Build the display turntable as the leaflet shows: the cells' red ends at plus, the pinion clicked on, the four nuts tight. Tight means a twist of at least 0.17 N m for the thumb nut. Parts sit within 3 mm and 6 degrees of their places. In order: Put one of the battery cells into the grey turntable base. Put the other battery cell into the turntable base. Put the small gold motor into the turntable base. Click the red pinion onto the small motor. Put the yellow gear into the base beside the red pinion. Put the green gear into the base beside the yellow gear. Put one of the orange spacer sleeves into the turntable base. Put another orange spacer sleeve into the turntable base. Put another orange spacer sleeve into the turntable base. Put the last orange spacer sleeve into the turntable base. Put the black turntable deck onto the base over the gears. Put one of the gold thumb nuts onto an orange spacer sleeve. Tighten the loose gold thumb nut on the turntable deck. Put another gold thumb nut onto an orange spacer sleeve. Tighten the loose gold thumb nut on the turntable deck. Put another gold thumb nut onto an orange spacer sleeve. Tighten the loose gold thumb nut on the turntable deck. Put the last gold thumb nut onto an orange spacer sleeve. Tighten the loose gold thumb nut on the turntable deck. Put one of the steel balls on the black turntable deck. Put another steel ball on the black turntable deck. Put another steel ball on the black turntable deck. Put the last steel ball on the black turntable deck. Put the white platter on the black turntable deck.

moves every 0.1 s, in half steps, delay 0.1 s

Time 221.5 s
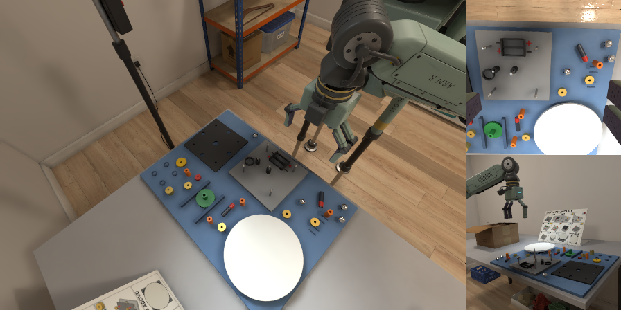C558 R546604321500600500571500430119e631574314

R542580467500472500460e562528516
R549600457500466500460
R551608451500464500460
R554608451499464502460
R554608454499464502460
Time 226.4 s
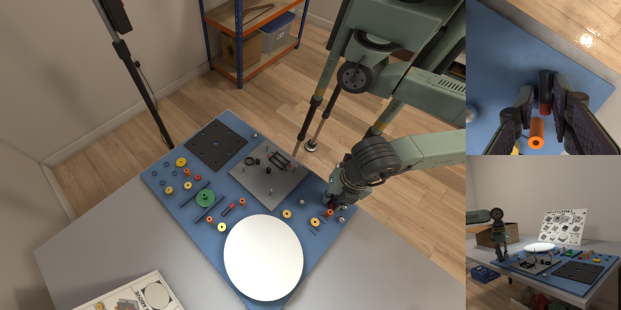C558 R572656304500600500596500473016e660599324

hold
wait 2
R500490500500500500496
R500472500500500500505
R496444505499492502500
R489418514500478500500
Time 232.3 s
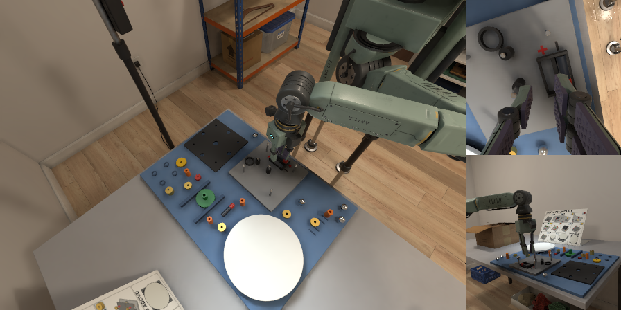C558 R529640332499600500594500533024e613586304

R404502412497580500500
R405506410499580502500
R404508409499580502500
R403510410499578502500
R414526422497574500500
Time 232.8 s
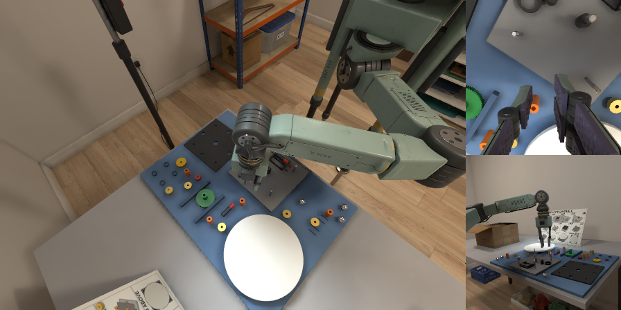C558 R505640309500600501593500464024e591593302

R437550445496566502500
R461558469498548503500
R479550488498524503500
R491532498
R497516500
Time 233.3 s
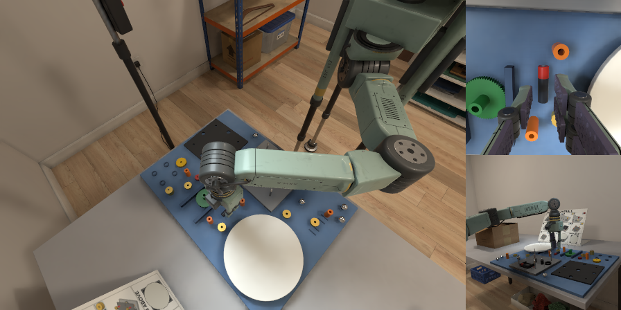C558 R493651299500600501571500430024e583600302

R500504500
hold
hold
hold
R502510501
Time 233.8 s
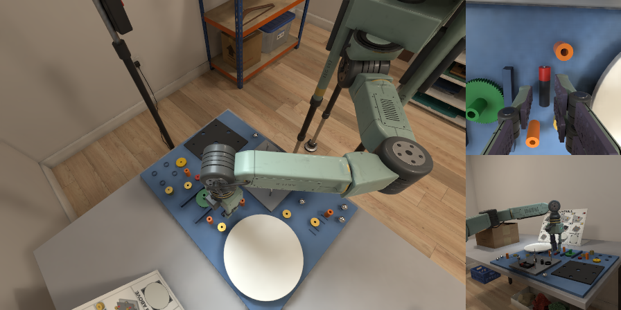C558 R493652299499600500571500430024e583600302

R504520501
R504524501
R500518500
R497510500
hold
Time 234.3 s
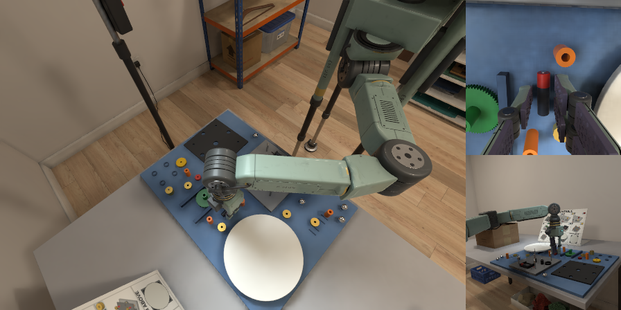C558 R493656299500600500571500430024e583602302

hold
hold
R500500500500502500486
hold
hold
hold
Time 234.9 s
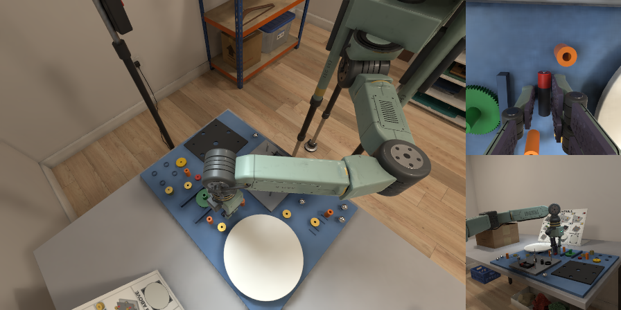C558 R493657299500600500571500429014e583602302

hold
hold
R500490500500500500496
R501474498
R503448502501490498500
R507422508502476497500
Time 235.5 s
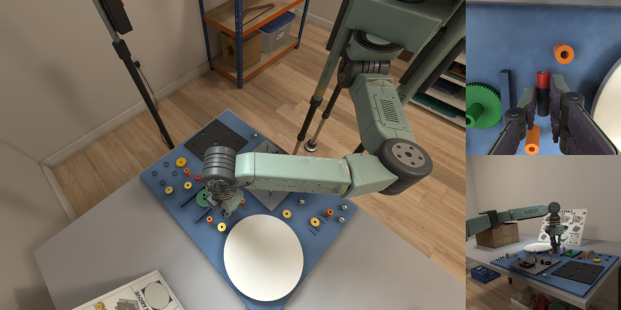C558 R493651299500600500572500431014e583600302

R525418527503454492500
R556440555506430489500e536450503
R582468577506414487500e560440504
R594486587507408485500e571440507
R598496593506408482500
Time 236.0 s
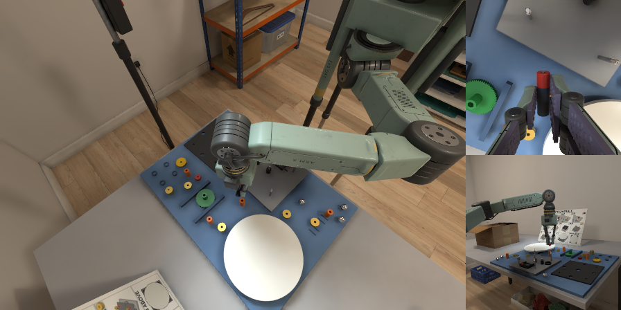C558 R508638313506600505598495483014e593586303

R599500594506406479500e566472507
R598500593502408478500e562478508
R600500589500410477500e566466516
R585516570499424479500
R550546540500448484500
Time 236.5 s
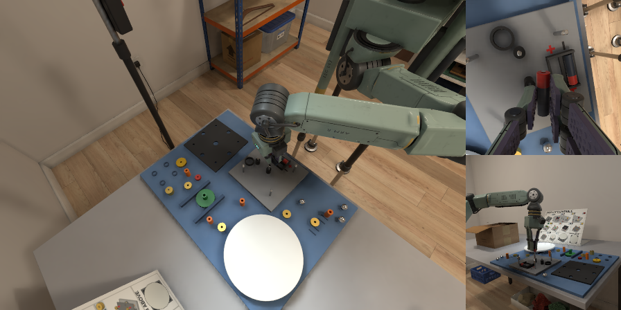C558 R532639335515598514580480556014e610577307

R522562517501468488500
R505554507
R502530504
R500512503
hold
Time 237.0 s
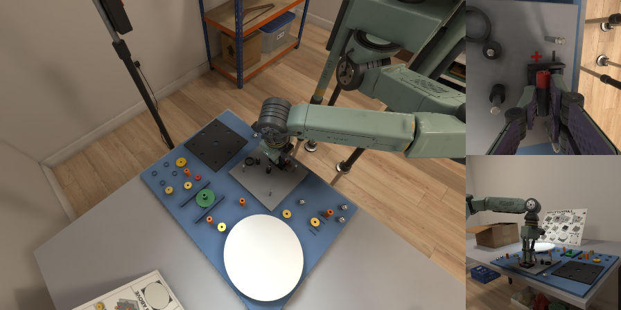C558 R534649338518597516570476567014e610580306

hold
hold
R501502496
R499504492
hold
hold
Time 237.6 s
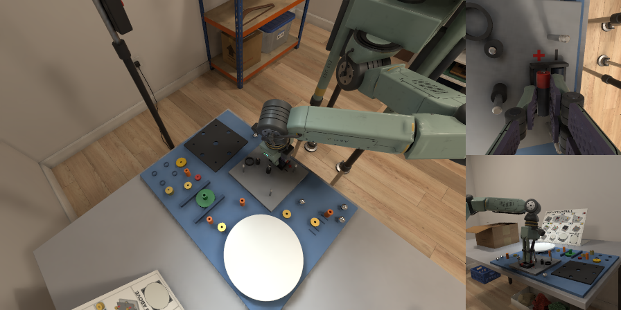C558 R534650337518597517570475567014e610580306

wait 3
R500502500
hold
R499506502
R499506502
hold
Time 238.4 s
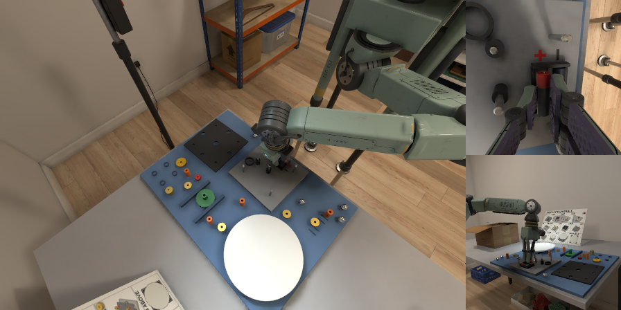C558 R534651337518597517570476567014e610580306

hold
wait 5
R500504500
R500508500
R500510500
R500508500
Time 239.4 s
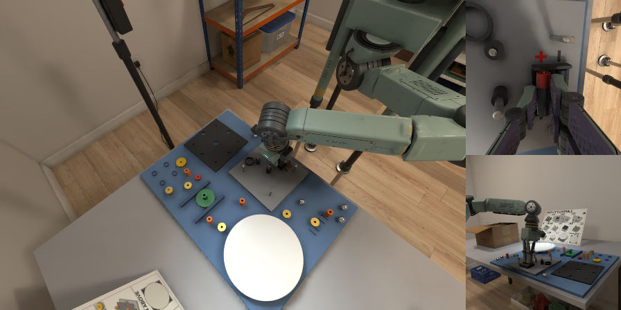C558 R534652337518597516570476567014e610581305

hold
hold
hold
R500500500500500500520
hold
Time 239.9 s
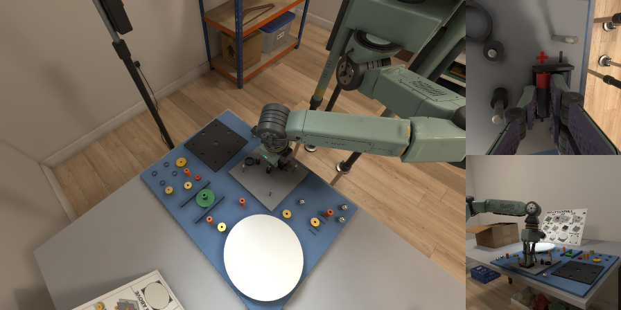C558 R534653337518597516570476567015e610581305

hold
hold
hold
hold
R497494498
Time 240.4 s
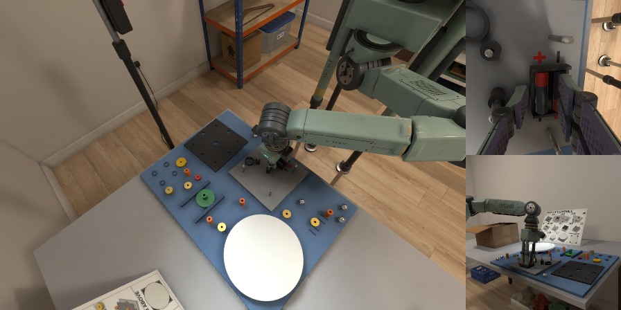C558 R535652338518597516571476567032e610581305

R497480498
R494450498499500502500
R488420499e499494502
R461422492498500503500e472502496
R419458480496500505500
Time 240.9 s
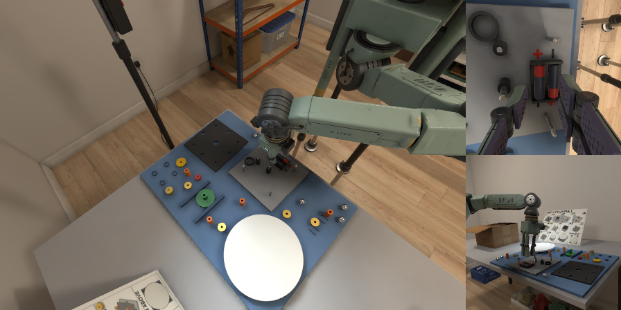C558 R531639337516597515571478567034e609579306

R384488469493500505500
R372500468493500505500
R370502468494500508500
R374504472494500508500
R376506473491500508500
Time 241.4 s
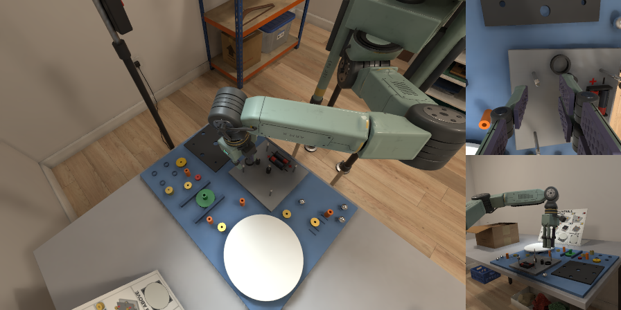C558 R500638329512599511572484568034e582581306

R371506472491500508500
R372508468493500509500
R373510464493500509500
R370510461493500509500
R369510465491500508500e389512566
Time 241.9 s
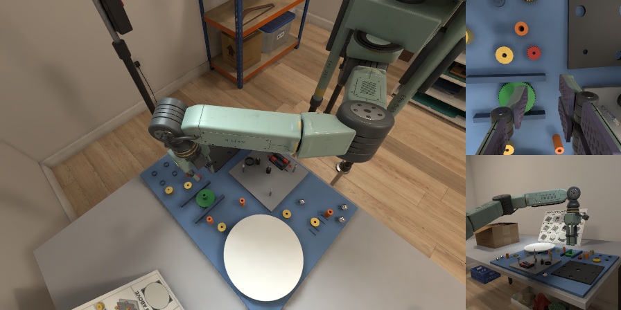C558 R468639320506600506572491568034e554585316

R377516472490500510500
R392526476490500510500
R422540482492500507500
R459542491493500505500
R485532496
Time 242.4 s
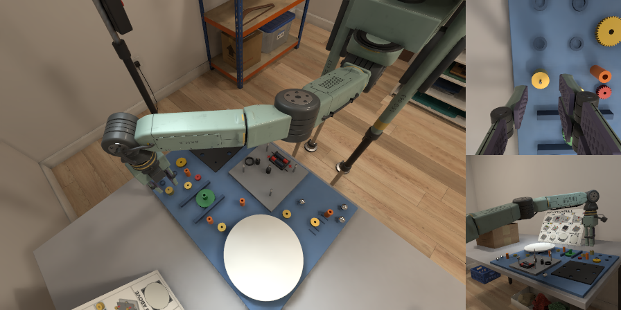C558 R445646315502600501573498569034e533592331

R498516499
hold
hold
hold
R500514500
R502528501
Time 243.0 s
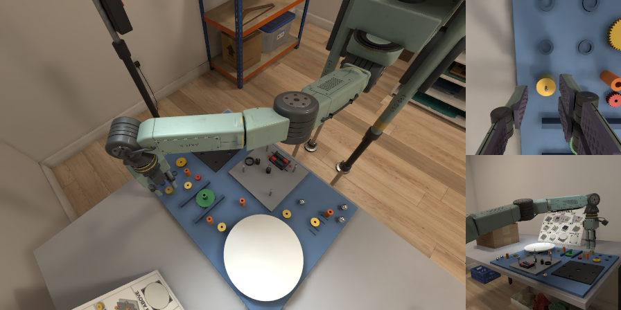C558 R445648315500600500573500569034e534592330

R504536501
R504528501
R503516500
hold
hold
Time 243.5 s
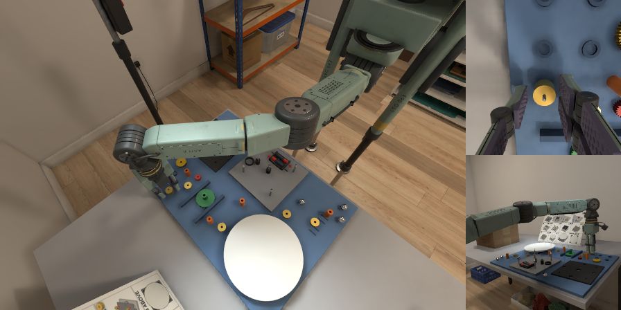C558 R446655315500600500573500569034e535595328

hold
R502500501502500501481
hold
R500500500500500500500
hold
hold
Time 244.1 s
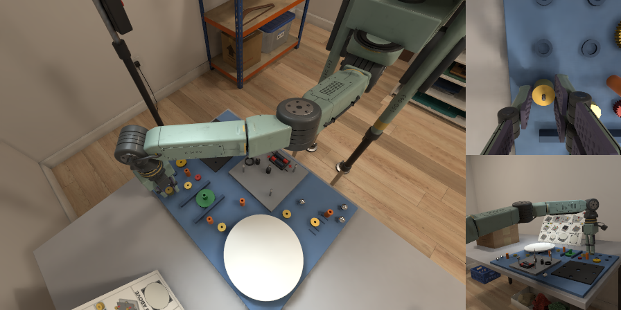C558 R446655315500600500573500569023e535595328

hold
R500492500
R499478502
R505450507500496500500
R520422511500486500500
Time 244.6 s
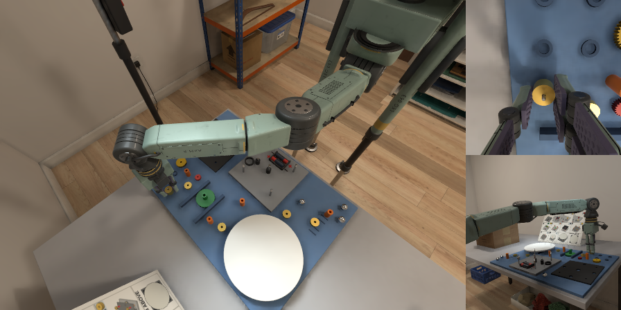C558 R446652315500600500573500569022e536593328

R546416516500478500500
R581438526500476500500
R608466534501474498500
R620486541503472500500
R625496548504470498500e611480447
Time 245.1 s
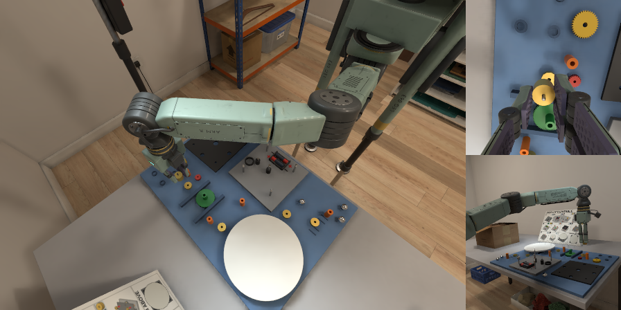C558 R464637322499600499557502582022e558579316

R621498550502472497500e602490458
R621498550502472497500e597504462
R620498549502472497500e594508468
R621502547502470497500e597506474
R622506546502470497500
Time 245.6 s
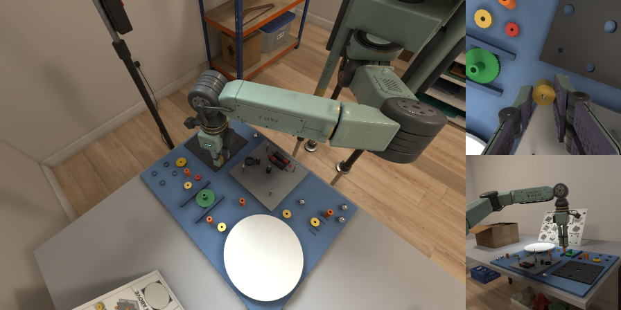C558 R494636334499600499535501594022e583579307

R602522535501476498500
R564554520501484498500
R525568507504492498500
R504556501
R500530500
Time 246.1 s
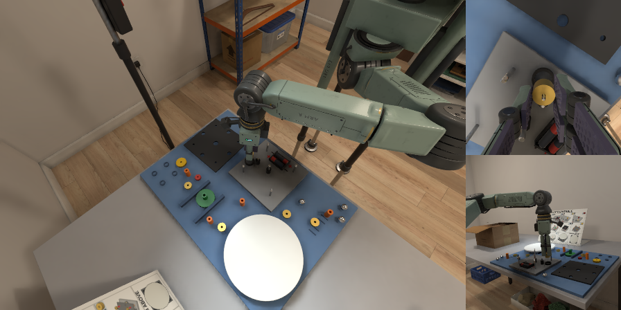C558 R512646340500600500520500598022e595582305

R499510502499500502500
hold
hold
hold
R500500497
hold
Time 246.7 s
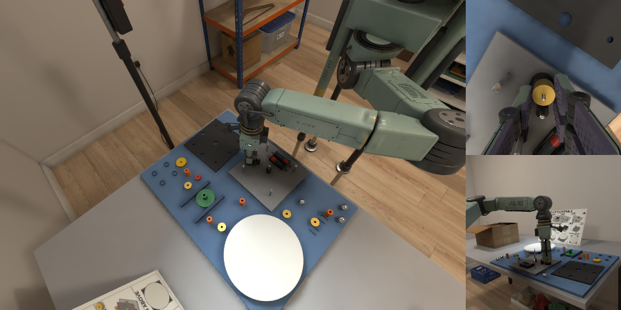C558 R512649341500600500520500598022e595582304

R498498499
hold
hold
hold
R501504498
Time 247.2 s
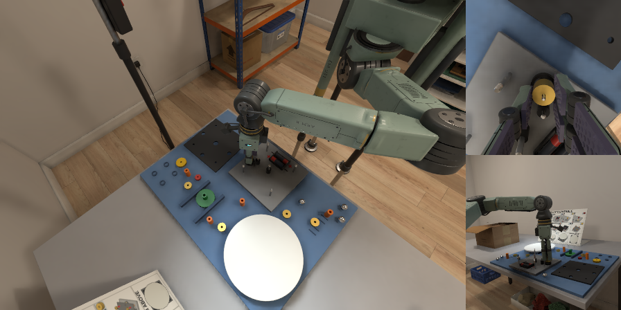C558 R512648340500600500520500598022e595582304

R501508498
R500510500
R499508502
hold
hold
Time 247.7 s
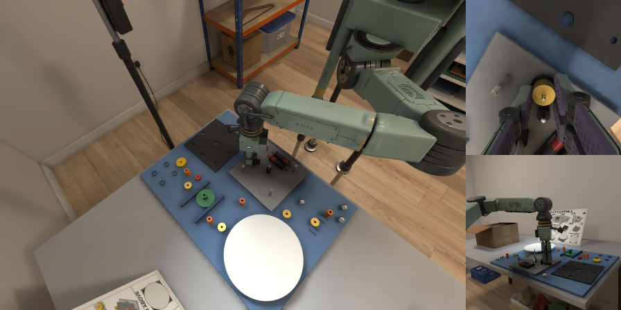C558 R512650340500600500520500598022e594583304

hold
R500504500
R498508499
hold
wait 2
R500500500500500500515
